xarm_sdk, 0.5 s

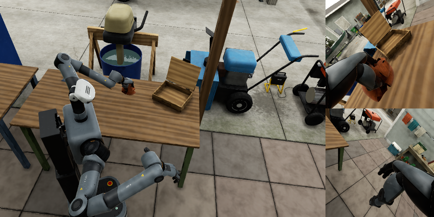R 380 -425 402, -8 2 -100, 98 -16 -9, 73, tips 16 2 124, 28 91 125, 6 91 125, -17 91 121. L 441 437 234, 2 1 -100, -91 -41 -2, 12, tips 17 -32 124, 25 -60 125, 6 -61 125, -13 -55 121. Base. Camera 67 -936 1524, 31 62 -72, 92 -38 7
right.set_servo_cartesian([379.6, -425.1, 402.5, -175.1, -0.1, 80.9])
right.set_gripper_position(643)
right.move_thumb(16.4, 2.2, 123.8)
right.move_index(27.6, 91.1, 124.7)
right.move_middle(5.6, 91.4, 124.5)
right.move_ring(-16.6, 91.5, 121.2)
left.set_servo_cartesian([441.2, 436.9, 233.8, -178.6, 0.0, -65.6])
left.set_gripper_position(104)
left.move_thumb(17.3, -32.1, 123.6)
left.move_index(24.6, -59.7, 124.8)
left.move_middle(5.6, -61.2, 124.6)
left.move_ring(-13.3, -55.1, 121.4)
base.move(0.0, 0.0, 0.0)

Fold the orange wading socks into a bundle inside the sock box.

right.set_servo_cartesian([379.4, -425.2, 402.5, -175.1, -0.1, 80.9])
right.set_gripper_position(646)
right.move_thumb(16.5, 1.9, 123.8)
right.move_index(27.4, 90.9, 124.7)
right.move_middle(5.6, 91.3, 124.5)
right.move_ring(-16.3, 90.9, 121.2)
left.set_servo_cartesian([441.4, 436.8, 234.0, -178.6, 0.0, -65.6])
left.set_gripper_position(96)
left.move_thumb(17.3, -33.3, 123.4)
left.move_index(24.7, -59.7, 124.6)
left.move_middle(5.6, -60.9, 124.5)
left.move_ring(-13.4, -54.2, 121.1)
base.move(5.5, 0.0, 0.0)
